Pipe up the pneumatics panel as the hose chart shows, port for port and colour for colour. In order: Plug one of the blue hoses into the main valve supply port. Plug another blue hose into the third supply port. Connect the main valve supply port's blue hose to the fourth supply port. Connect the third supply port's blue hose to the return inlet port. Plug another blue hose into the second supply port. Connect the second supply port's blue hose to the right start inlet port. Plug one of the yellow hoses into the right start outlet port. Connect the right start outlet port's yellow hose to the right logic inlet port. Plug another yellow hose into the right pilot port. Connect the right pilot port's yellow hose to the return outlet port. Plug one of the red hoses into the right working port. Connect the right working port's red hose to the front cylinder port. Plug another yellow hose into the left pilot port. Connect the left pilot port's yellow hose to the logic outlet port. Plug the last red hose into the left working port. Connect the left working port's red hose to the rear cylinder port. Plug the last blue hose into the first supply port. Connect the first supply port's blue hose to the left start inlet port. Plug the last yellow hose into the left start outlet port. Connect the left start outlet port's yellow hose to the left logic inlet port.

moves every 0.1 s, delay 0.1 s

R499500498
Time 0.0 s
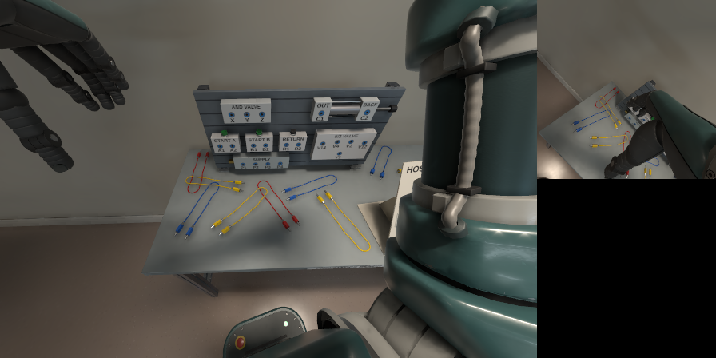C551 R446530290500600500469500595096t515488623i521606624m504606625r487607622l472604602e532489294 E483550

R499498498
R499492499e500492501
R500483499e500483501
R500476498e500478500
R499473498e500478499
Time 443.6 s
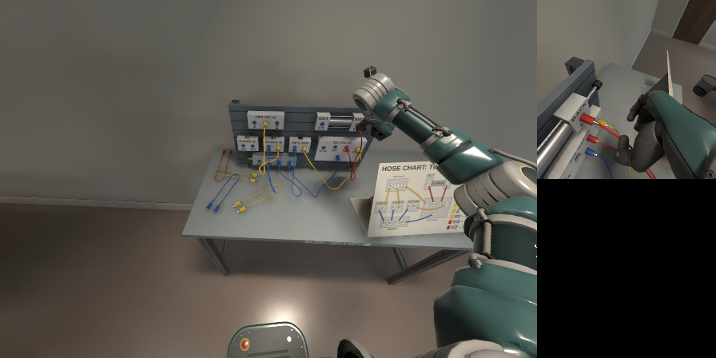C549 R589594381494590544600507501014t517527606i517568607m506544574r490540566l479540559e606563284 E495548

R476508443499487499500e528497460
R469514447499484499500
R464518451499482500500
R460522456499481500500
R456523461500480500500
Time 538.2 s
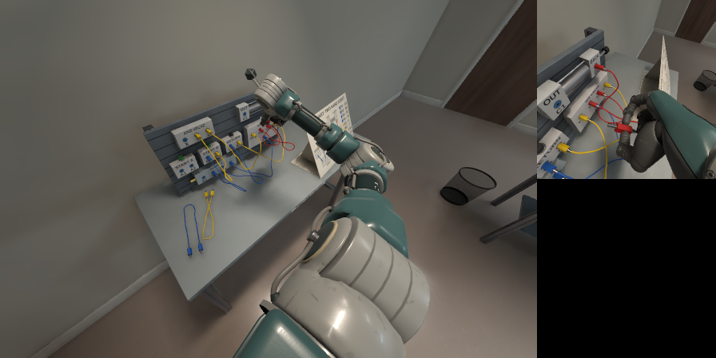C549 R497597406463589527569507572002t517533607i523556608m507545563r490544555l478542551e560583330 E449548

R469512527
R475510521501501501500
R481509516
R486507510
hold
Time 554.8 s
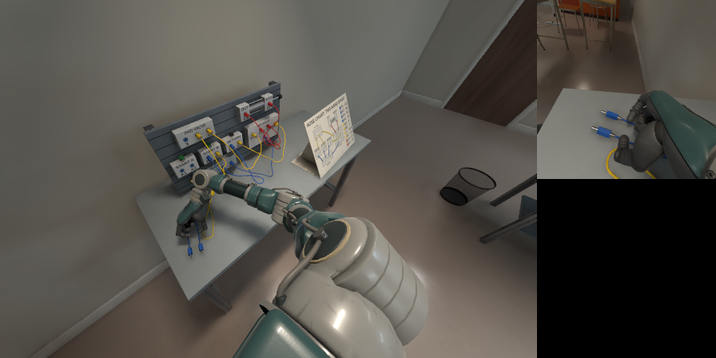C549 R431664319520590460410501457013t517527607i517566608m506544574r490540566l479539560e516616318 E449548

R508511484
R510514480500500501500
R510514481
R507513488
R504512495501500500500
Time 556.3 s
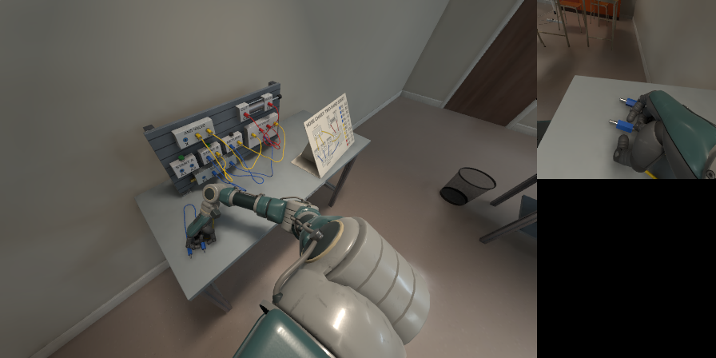C549 R438675313519590461410501457013t518527606i518566607m506544574r490540566l479539560e523621314 E449548

Rt498501500i499501500
Rt499505500i500496500
hold
hold
Rt499503500i500496500
Ri500496500
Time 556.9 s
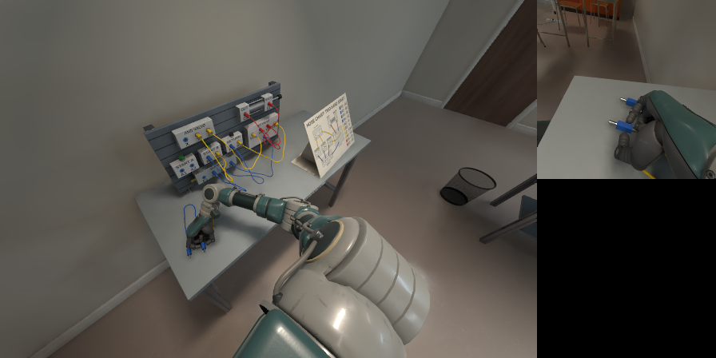C549 R438675312519590461410501457007t518531606i518563607m506544574r490540566l479539560e523621314 E449548

Rt499502500i500496500
Rt499500500i500499500
Rt500503498i501497498m500500499r500500498l500500499
Rt500507496i501493496m500500497r500500497l500500497
Rt501509496i502491496l501500497
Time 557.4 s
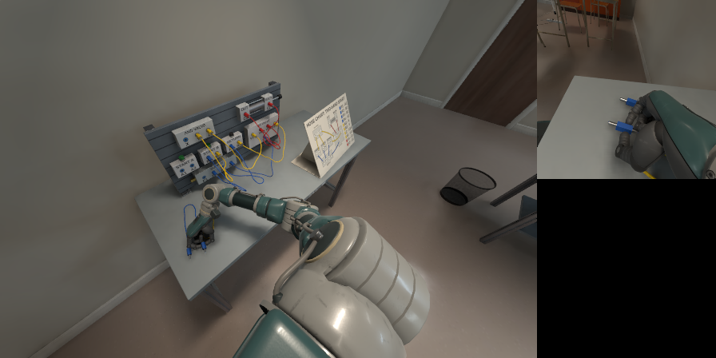C549 R438675312519590461410501457004t518533605i518560607m506544573r490540565l479539559e524621314 E449548

Rm500500497r500500497
Rt500509497i501491497m500500497r500500497l501501497
Rm500500497
Rt500509496i501491496m500500497r500500497l500500498
Rm500500497r500501497l500500498
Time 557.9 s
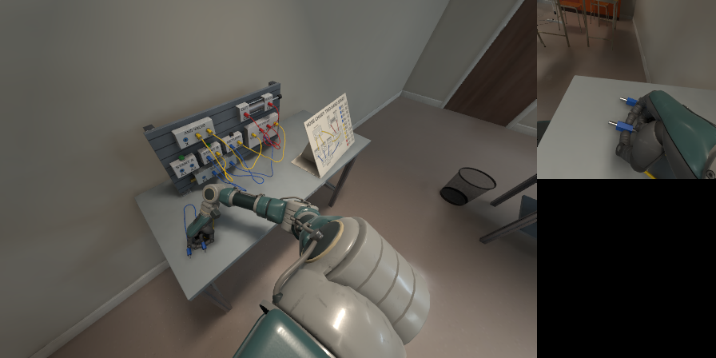C549 R438675312519590461410501457003t518534605i518558607m506544569r490540561l479540555e524621314 E449548

Rt501513493i502487493m500500497l500500498
Rt502518490i504483490m500500497r500501498l500501498
Rt502519490r500501498
Rt503520489i498484491m500501498l500501499
Ri502483490r500501499l500501499
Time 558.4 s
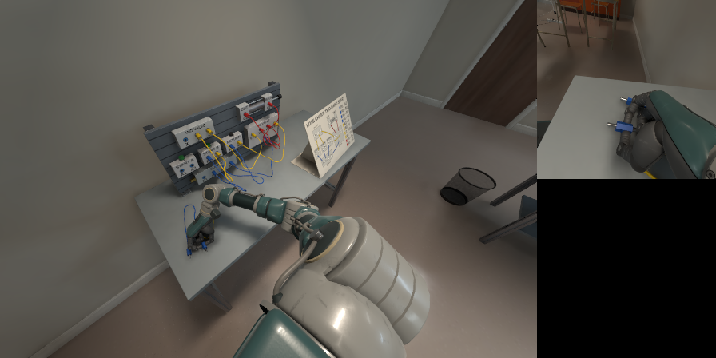C549 R438675312519590461410501457002t518534606i519557606m506544564r490541557l478541552e523621314 E449548

hold
hold
R503491496499502500500t502518489i503484491r499501499
R506481493499506501500t502516491i503486492
R509476492499512501500t502514493i502488494m500500499r500501499
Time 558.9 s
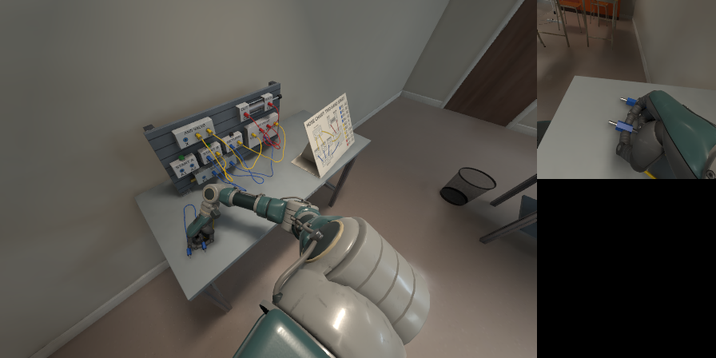C549 R439673311518590460409500459002t518534606i519557607m506545563r490542556l478541551e527620314 E449548

R511478491500518501500t501509496i501492497r500501499l500501499
R510483492500524501500t501506497i501496499
R510489493499528501500
R512494498499532501500
R516495503500535501500t501507496i501494497
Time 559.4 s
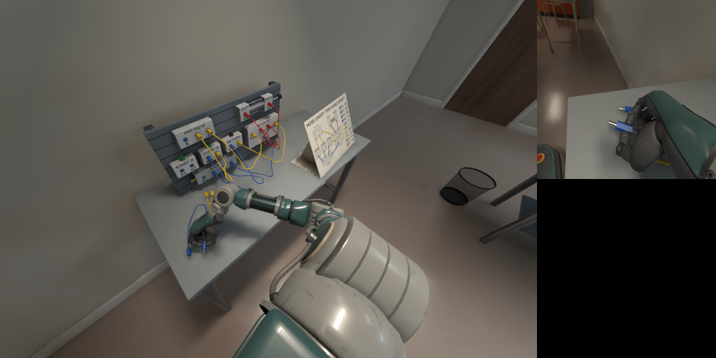C549 R443664308499590456400498499003t518534607i519558608m506545562r490543555l478542550e548620308 E449548

R519494508500537501500t501509495i501493496e542501472
R520494511500537501500i501492496l501499501e535506463
R521495515500537501500t501510495i501491496e527511454
R522495517500537501500t502511494i502490496e517516446
R523495518500537501500e507521439
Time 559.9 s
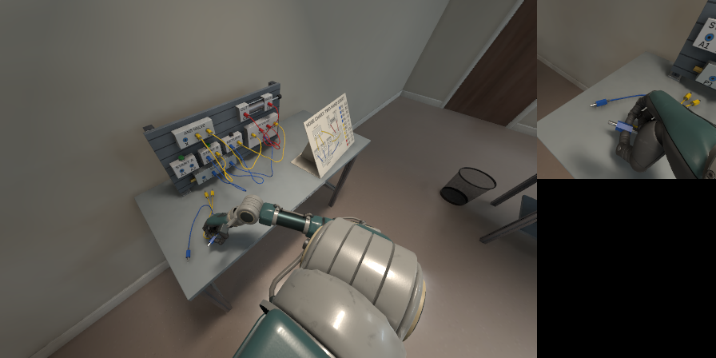C549 R451662314472590465417496555003t518534606i518558607m506545562r490543555l478542551e563622294 E449548

R524496518501537500500
R524496519501538500500i501491495
R522496520501538500500
R519497521500538499500e471515459
R513497524500538499500e473511484
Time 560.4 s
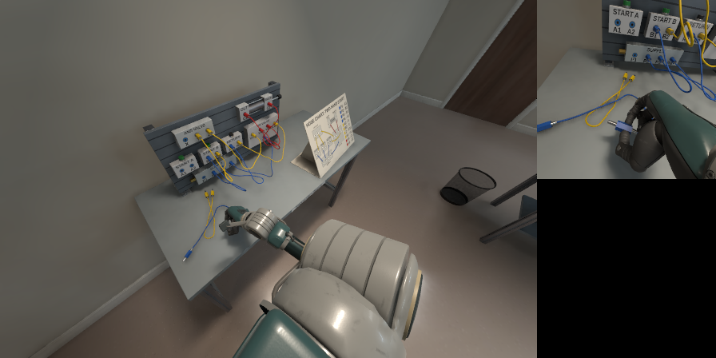C549 R463658327454589495477494597003t519534606i519557607m506545562r490543555l478542551e557634258 E449548

R504496530501537499500e466512505
R494496535501536499500e457513522
R478496540500532500500e451510545
R465497544500528500500e445504558
R459497546500524499500e440497559
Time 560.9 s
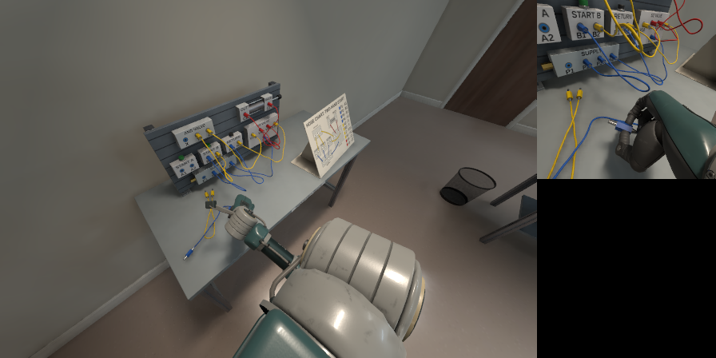C549 R461656347460588523538493592003t519534606i519557607m506545562r490543555l478542551e535639273 E449548

R458496543500521499500e440490552
R461497539501518499500e444485543
R465499535501515499500e451481537
R471502530501511500500e461480532
R476504525500508500500e468482523
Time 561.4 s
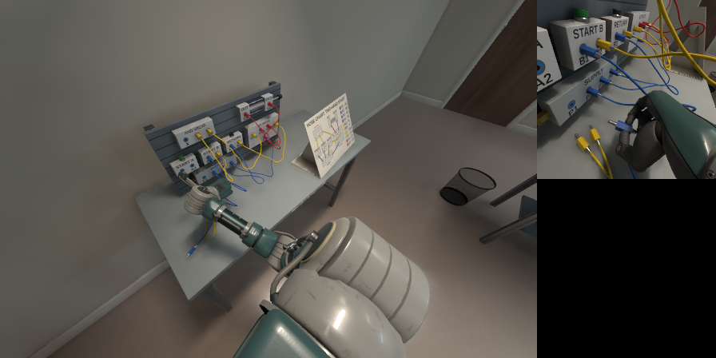C549 R443655367471589536565491575003t519534606i519557607m506545562r490543555l478542551e512633291 E449548

R482506519500505500500e474486515
R485505513e482488512
R492503507501501500500e491493509
Rt500510495i501493497
Rt500507497i501496499
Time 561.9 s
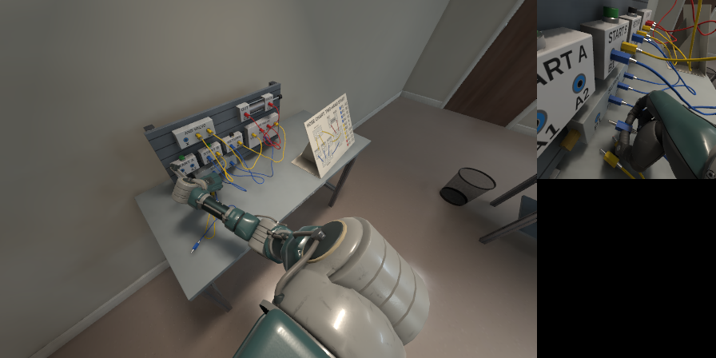C549 R434658377474588539572490569003t519534606i519557607m506545562r490543555l478542551e501626300 E449548

Rt500505497i501497499
hold
R499499499i500496498
R496498502499499499500
R492498505498499499500
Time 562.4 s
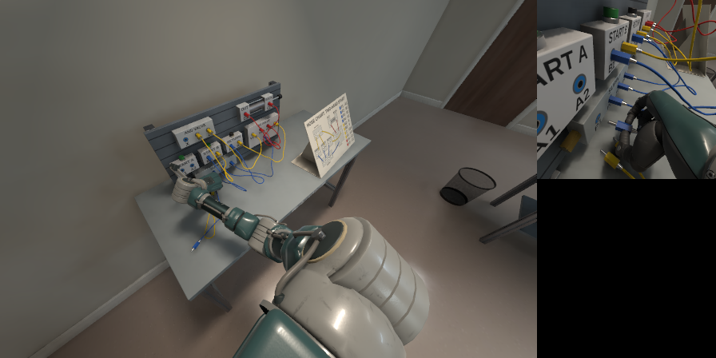C549 R434658377474588539572490569003t519534606i519559608m506545562r490543555l478542551e501626300 E449548

R493499505
R495499503
R498499502
R499498501
R499499501
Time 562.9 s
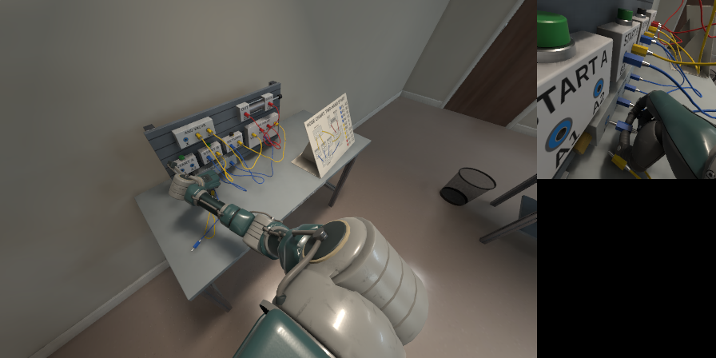C549 R431658380475589537571491570003t519534606i518559608m506545562r490543555l478542551e497624301 E449548

hold
R498499500
R498499500
hold
R500499499
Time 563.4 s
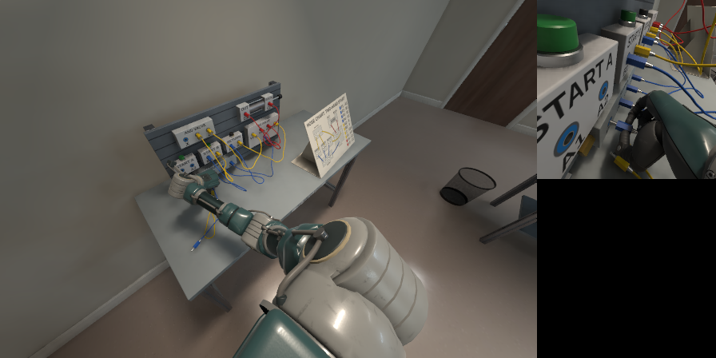C549 R430658380475589537571491570003t519534606i518559608m506545562r490543555l478542551e496623302 E449548

hold
hold
R499498500t500506498i501494498m500500501
R498498501t500508497i501492497
R497498502i502492496
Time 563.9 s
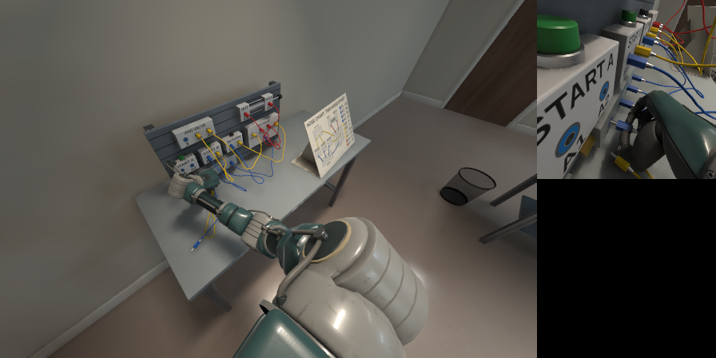C549 R430657381475589537571491570003t518534606i518559608m506545563r490543555l478542551e495623302 E449548

R497498502t502510495i502490495
R496497502t502512494i502489494
R495498502t503514492i502488493
R496498502t503516491i503486492
Rt503517490i503485491
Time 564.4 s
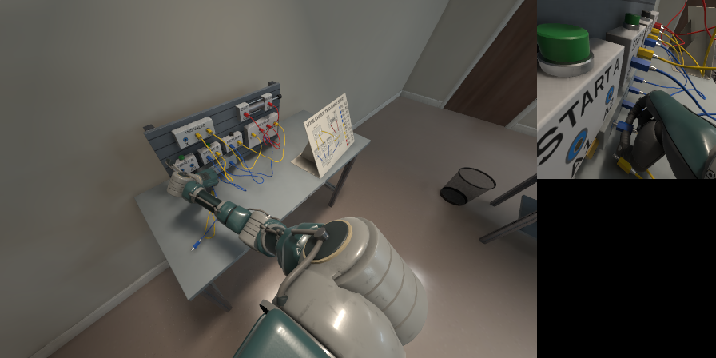C549 R428657382475589537571491570002t518534606i518558607m506545563r490543555l478542551e494622303 E449548

Rt503518490i503484491
hold
hold
hold
R499498499t501510495i501490495
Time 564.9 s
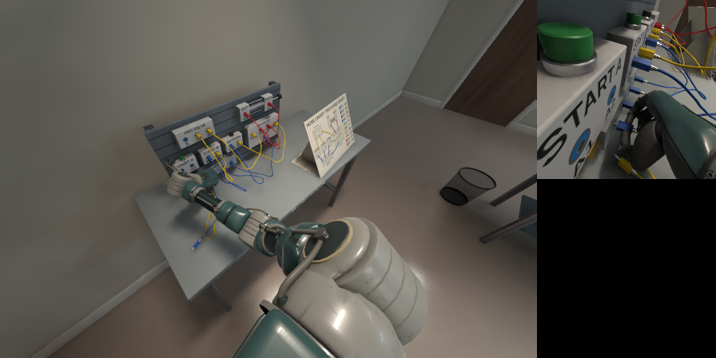C549 R429657382475589537571491569002t518535606i519558607m506545563r490543555l478542551e494622303 E449548

Rt500501500i500499500
R501498498t500499500i500501500
R502499496t500498500i500502500
R508500492t500498499i500502499
R512500488500501499500t500497500i500502500
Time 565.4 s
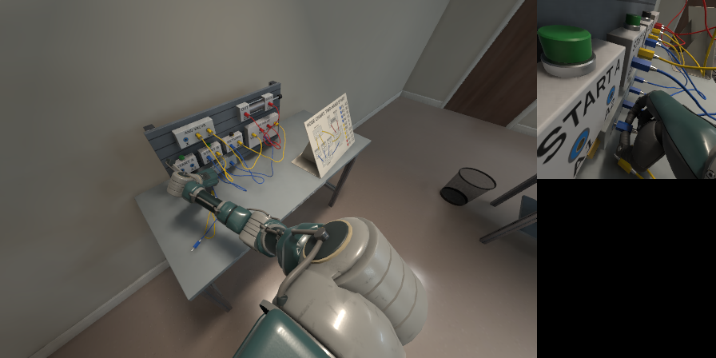C549 R429657381474589537571491570005t518533607i519560608m506545563r490543555l478542551e495622302 E449548

R510499491t500497500i500502500
R504499496500501500500t500499500i500502500m500499503r500499502l500499502
Rm500499506r500498506l501497503
Ri499501500m500498507r500499504l500498505
Rt500503500i500497500m500500508r500498508l501499507
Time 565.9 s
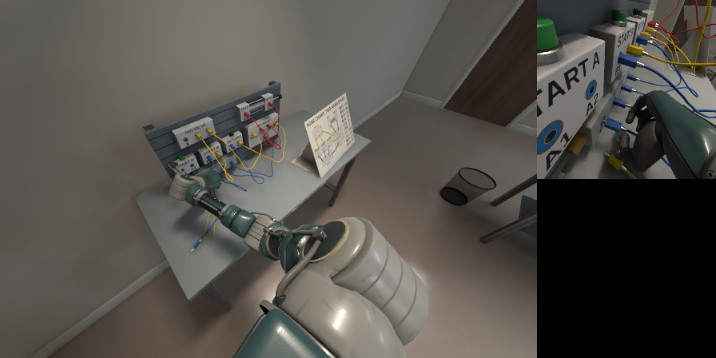C549 R432657379475589538572491569008t518530606i519563607m506544567r490541559l479539553e498625300 E449548

Rt500505500i500495500m500500506r500499506
hold
Ri500495500l500500501
Rt500502500i500495500
hold
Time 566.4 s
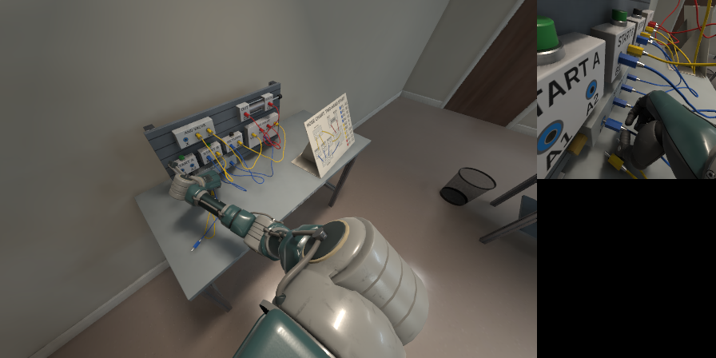C549 R432657379475589538572491569000t518535606i518557608m506543574r490540566l479539560e498625300 E449548

Rt500502500i501495500
Rt500503500i501495500
hold
Rt500503498i500496498m500500499r500500499l500500499
R500500499t501505497i501495497m500500498r500500498l500500498
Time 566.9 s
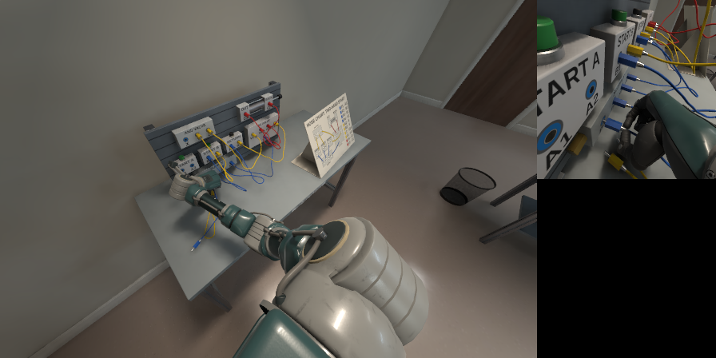C549 R432657379475589538572491569000t517537607i519552609m506543574r490540566l478539559e498625300 E449548

Rm500500497
Rr500500498
Ri500495497m500500498l501501499
R499499499t500506497i500494496r500501498l501501499
Rt501507497m500500498l501501498
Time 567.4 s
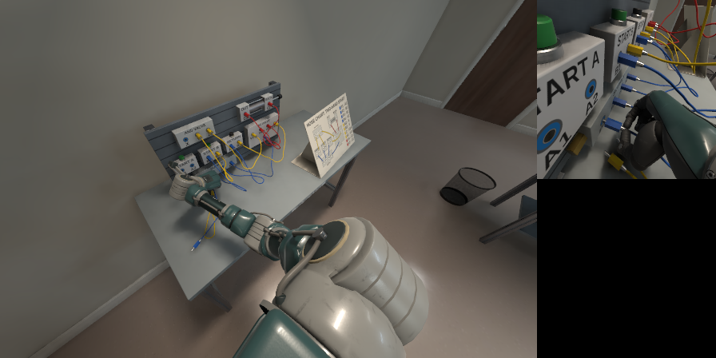C549 R432657379475589538572491569000t517537606i519552608m507544571r490540563l479540557e498625300 E449548

R498498499i502493496
R496498500t501508496r500500499l500500499e498495506
R494498502i501492495m500500499l500500499e497493509
R492497505t501509495i499490494m500500499r500500499e495492509
R490497505e493491509
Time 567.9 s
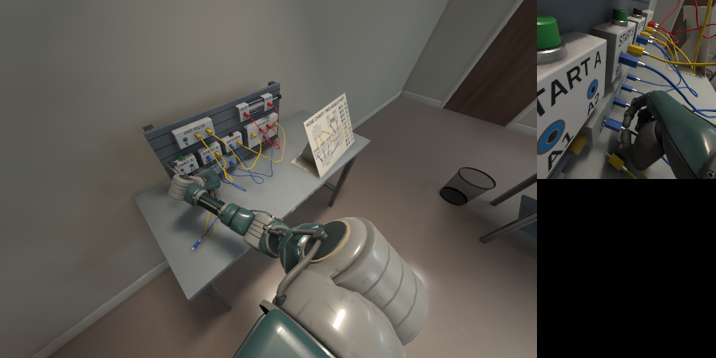C549 R431657379476589538572491568000t516537606i520553609m507544569r490541561l479540555e497624302 E449548

R490497505t503510495i501489493m500500499r500501499l500500499
R488496506
R488496506t503511494i501488492m500500499r500501499
R491497503
Rt504512494i503487492m500501499r500500499l500500499
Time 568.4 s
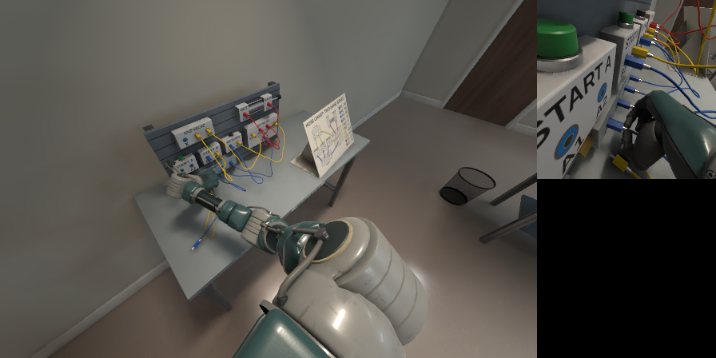C549 R429657381476590538573491568000t515538605i519553608m507544568r490542560l478540554e495622305 E449548

hold
Rt504513493i503486491m500500498r500500499
hold
R492497502t504514492i503485490r499500499l500501499
R496499501
R501500499t504515491i504483489m500501499r500501499
R502500498
R502500496t504516490i504483487r500501499l501500499
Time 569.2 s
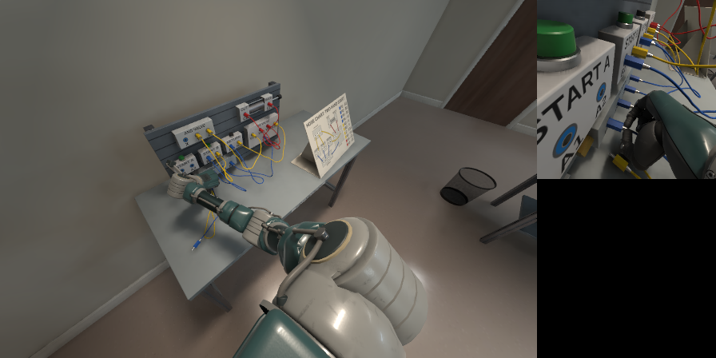C549 R430657380475589538572491568000t516538606i519553609m507544565r490542558l478541553e496622304 E449548

R502500496
Rt504517489i504482486m500500499r500500499
hold
Rt504518488i504481486m500500499r500500499
Rl500501499
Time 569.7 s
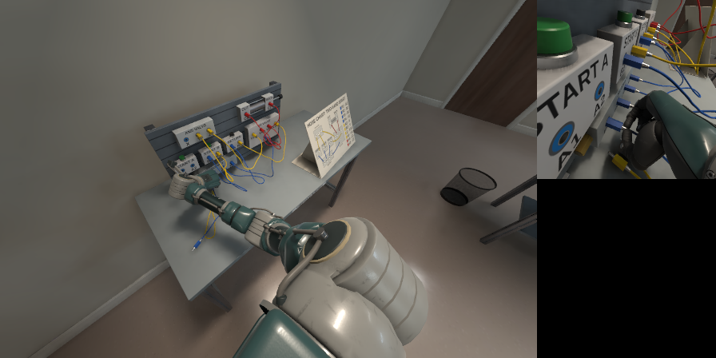C549 R431657379475589538572491569000t516538606i519553609m507545564r490543557l479541552e498623303 E449548

Rt503512493i503488491m500500502r500500501l500500501
Rt502500499i500503497m500499507r500500504l501498503
Rt501491501i499513499m500499506r500498508l501497506
Rt500488502i498515499l500498506
R501499499t499488502i498512501m500500502
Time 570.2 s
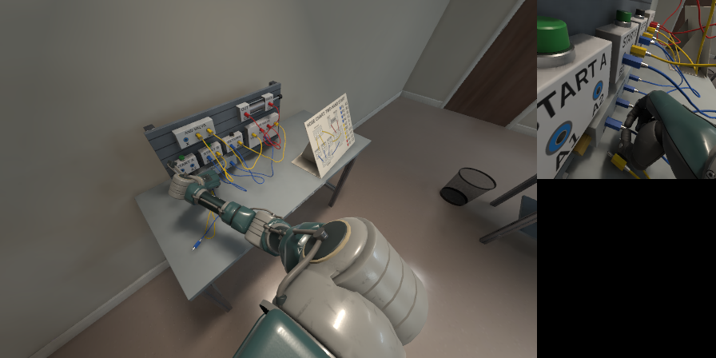C549 R432657379475589538572491569000t518537606i519556606m507544569r490542561l479539555e498623303 E449548

Rt499495500i499504501m499500505r500500502l500500503
Rt500500499
Ri500499500
hold
R501498498
R503493496
